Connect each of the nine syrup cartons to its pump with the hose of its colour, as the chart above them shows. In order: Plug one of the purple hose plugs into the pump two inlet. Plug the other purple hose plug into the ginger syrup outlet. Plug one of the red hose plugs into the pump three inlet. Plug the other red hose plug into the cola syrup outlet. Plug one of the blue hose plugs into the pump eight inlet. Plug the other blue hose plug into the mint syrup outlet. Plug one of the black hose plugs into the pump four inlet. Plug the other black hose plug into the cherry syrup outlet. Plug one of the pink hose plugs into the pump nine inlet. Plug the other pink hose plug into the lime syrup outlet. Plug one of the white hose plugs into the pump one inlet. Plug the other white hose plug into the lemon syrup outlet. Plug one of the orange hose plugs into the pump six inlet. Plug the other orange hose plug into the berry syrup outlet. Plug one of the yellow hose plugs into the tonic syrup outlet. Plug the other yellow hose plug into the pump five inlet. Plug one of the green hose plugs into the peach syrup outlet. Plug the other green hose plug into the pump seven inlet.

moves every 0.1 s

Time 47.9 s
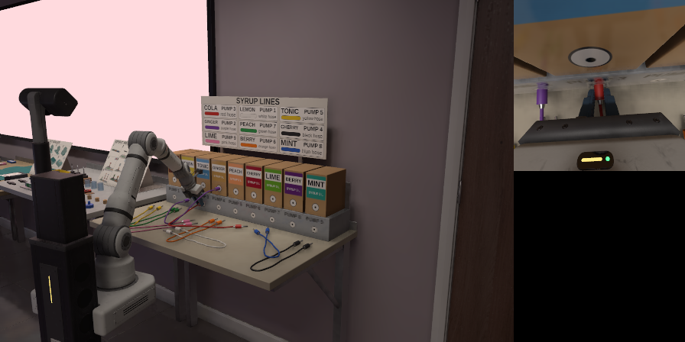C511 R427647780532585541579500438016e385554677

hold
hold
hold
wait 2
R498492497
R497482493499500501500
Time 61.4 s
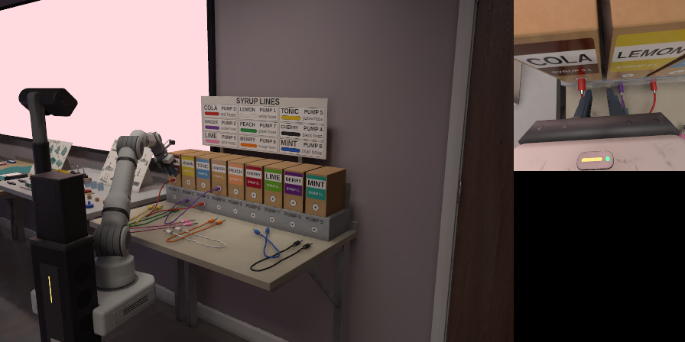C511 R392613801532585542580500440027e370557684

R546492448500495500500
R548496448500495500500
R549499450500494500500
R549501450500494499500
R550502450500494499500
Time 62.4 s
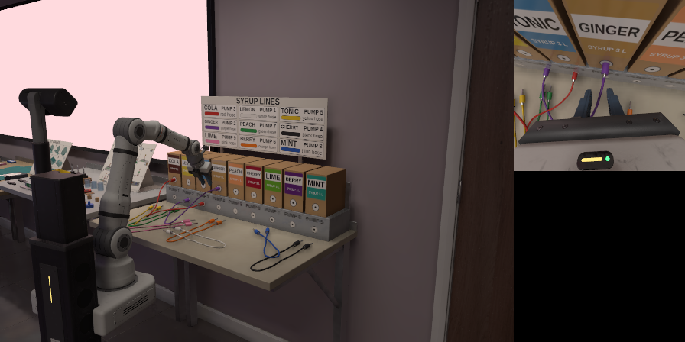C511 R441614749523583551591500459027e383538644

R550510452501493499500
R551511452501493499500
R551511452500493499500
R551513453500493499500
R551514454500492499500
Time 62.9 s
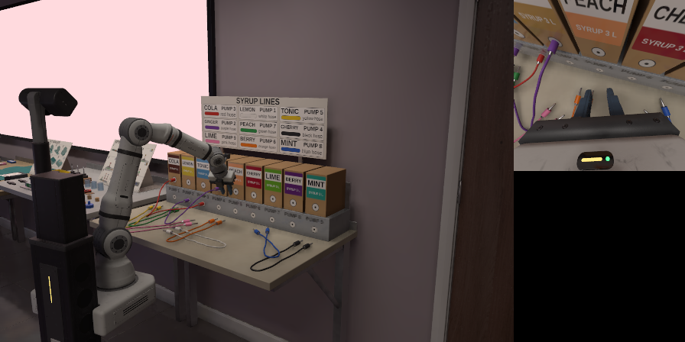C511 R467620725517582555596500471027e391538638

R550516453501492499500
R550517454501492499500
R550518455501492500500
R550521456500492500500
R549524457500493499500
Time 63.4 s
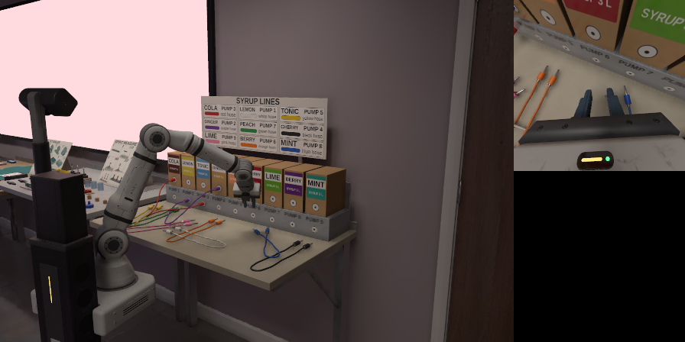C511 R493629701508581558599501485027e410544636

R546528463501493499500
R540530471501494499500
R527527485500496500500
R514520496
R505510502
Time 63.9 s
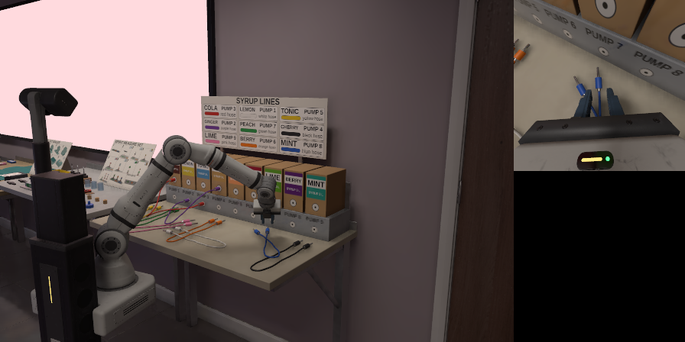C511 R510642689503580559600500494027e427554634

hold
hold
hold
R499503502
R499507505
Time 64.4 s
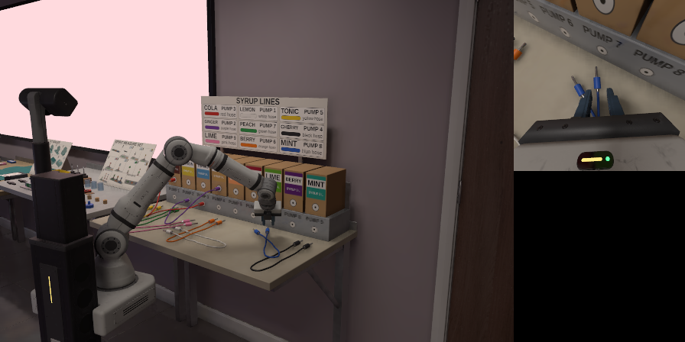C511 R510643690504580559600500494027e428555634

R498514509500501500500
R498520513500502500500
R499523516
R500522516
R500516512
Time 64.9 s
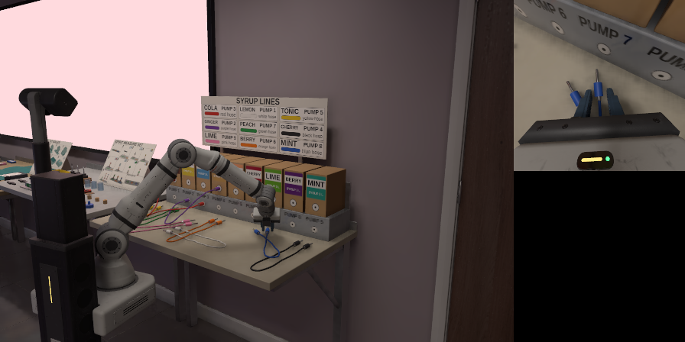C511 R510653697504581559600500492027e431558638

R500510508
hold
hold
R500501501500500500473
hold
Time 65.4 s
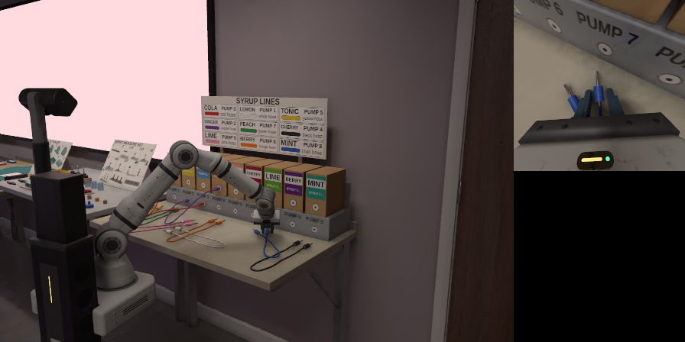C511 R510655698504580559600500492025e432559639

hold
R501501500
hold
hold
R501493497
R502485493500502499500
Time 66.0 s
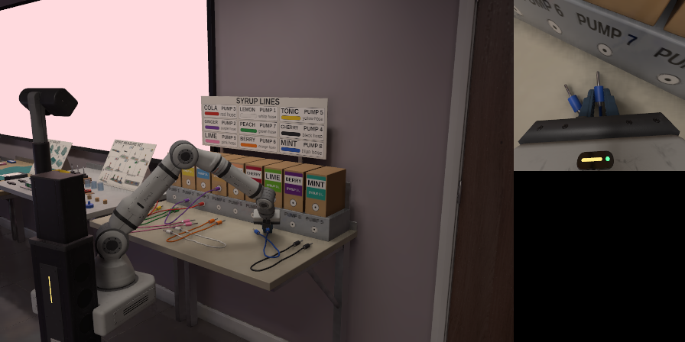C511 R510654698505580559600500492016e432559639

R507477483499510500500
R513476474498519500500
R520484470497527501500
R524495471496532502500
R531504482497530502500
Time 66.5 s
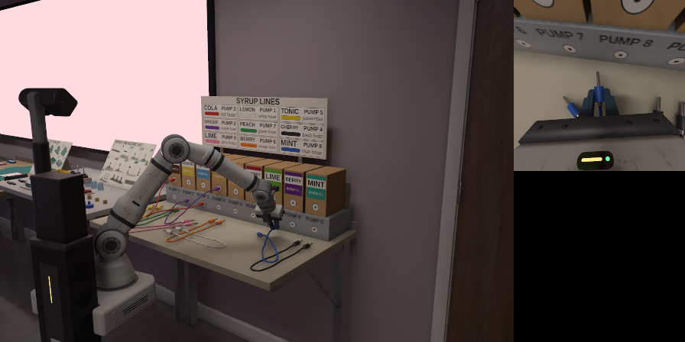C511 R519647685526583549588500453016e426553635

R534507495497524501500
R529507506498514501500
R519503511
R509500509
R503500504500500499500
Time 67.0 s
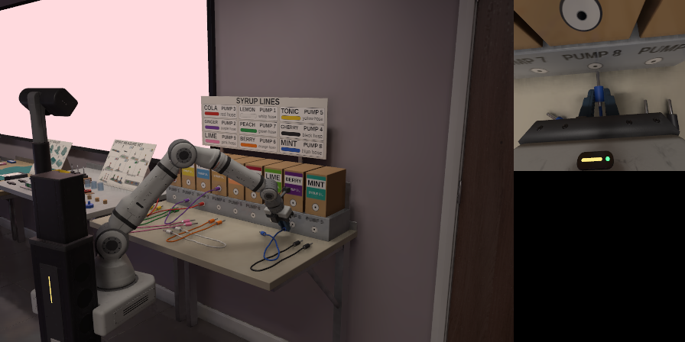C511 R530649688533585542579500438016e431558638

hold
hold
hold
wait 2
R499498502
R500497504
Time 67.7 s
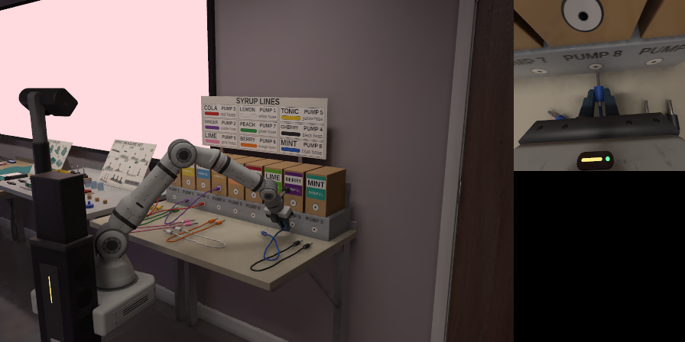C511 R529648688533584542579500438016e431558638

R500496505
R502498505
R503499505
R504500505
R504500505
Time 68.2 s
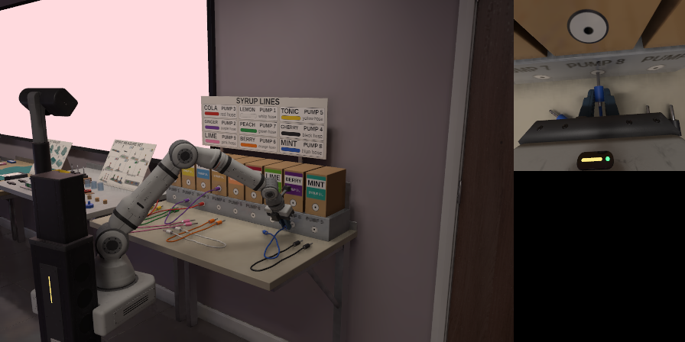C511 R531648691533584542579500438016e431559640

R503499505
R503499505500500500500
R503499505
R504499505
R504499506
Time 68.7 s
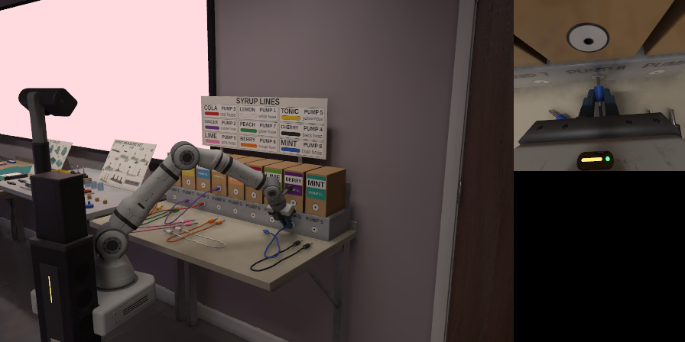C511 R532648692533585541579500438016e433560641

R505499507
R505499507
R504499506
R505499508
R506500509
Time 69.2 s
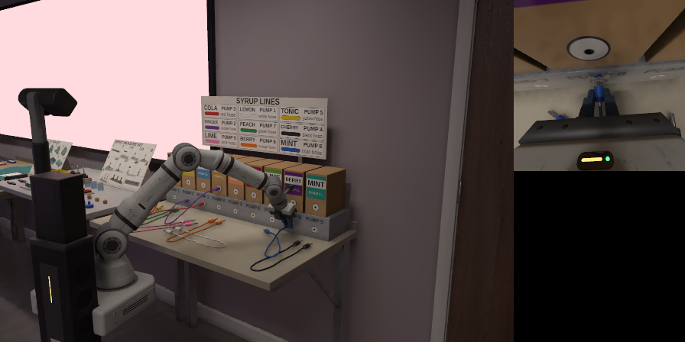C511 R534648694532585541579500438016e434562642

R507500510501500499500
R506500508
R504500506
hold
hold
R501500502
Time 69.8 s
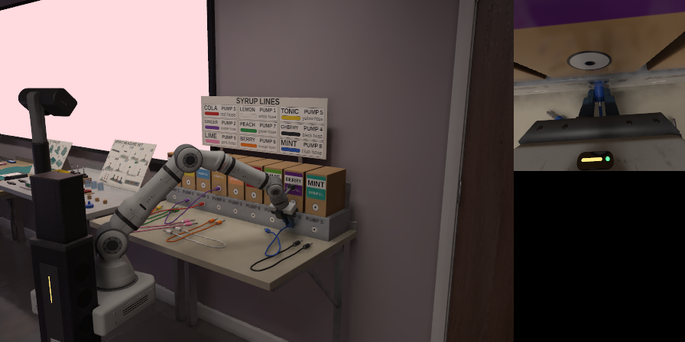C511 R535648696532585541579500438016e435563643

R499500499
hold
hold
hold
R499499499500499501510
hold
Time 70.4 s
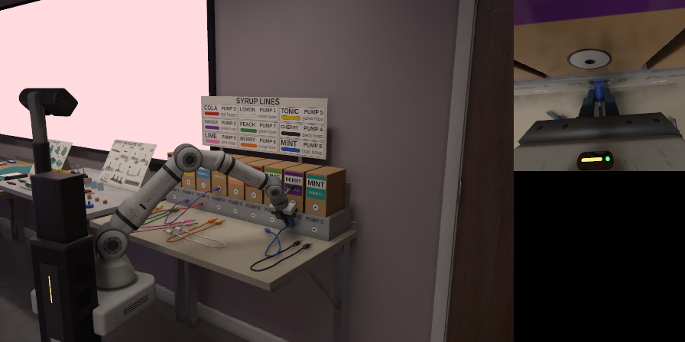C511 R535648696533585542579500438016e435563643

hold
hold
hold
hold
R498493497499501500500
R495485494
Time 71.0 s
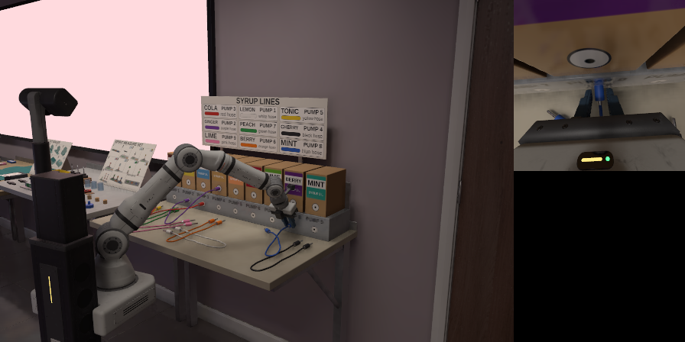C511 R535647695532585541579500438026e435562642

R488469490500498500500
R482459486500494500500
R476462488498483501500
R474475493497473502500
R477491498496467503500
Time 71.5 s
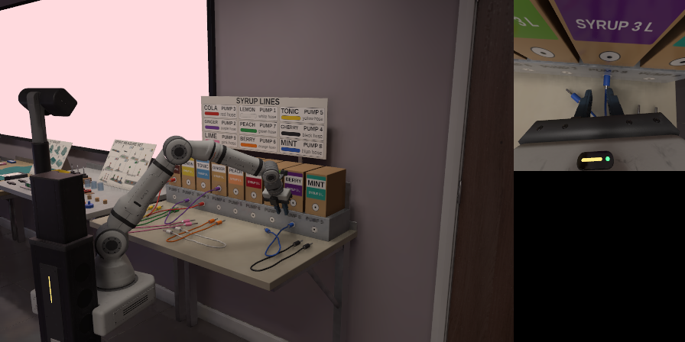C511 R525631690522586545590499456026e427555637

R479499500496466502500
R480506502495466501500
R481512502495466501500
R482518504496468501500
R485524505497472500500
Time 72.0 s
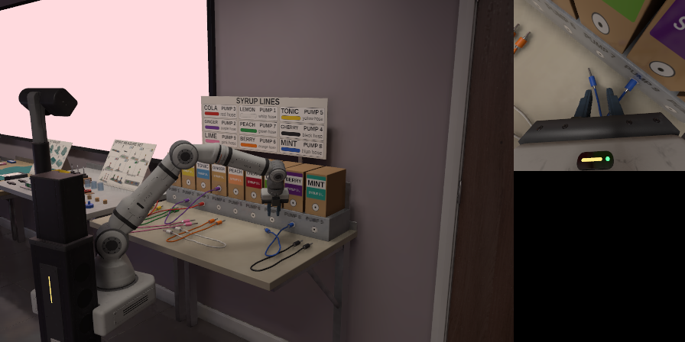C511 R515634691493590543599501515026e433560639

R489524506498482500500
R494519506499492500500
R497511504
hold
hold
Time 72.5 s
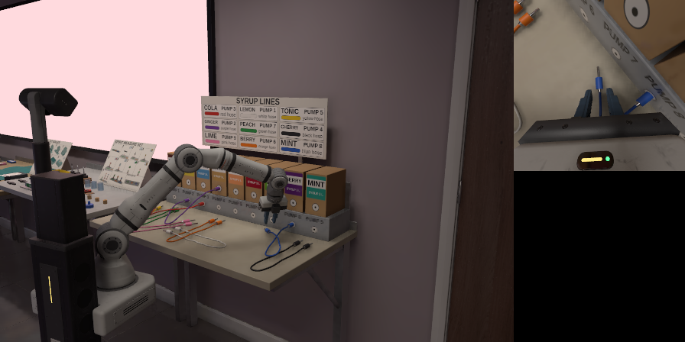C511 R512642693486591539595501531026e435563642

hold
R500503501
R499507502
R498515505
R497521507501500499500
